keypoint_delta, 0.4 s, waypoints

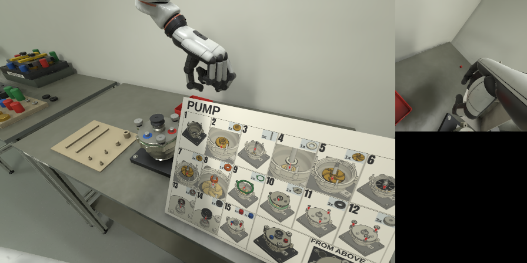R 25 270 529, 2 99 -10, 96 -5 -29, 20, tips 24 37 155, 24 96 156, 9 62 105, -14 57 93, -30 56 84. Camera 1321, -3 63 78, 100 5 0

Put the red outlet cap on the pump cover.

R643537460499500497484500485t500502499i500497499m499500500r500500500l500500500
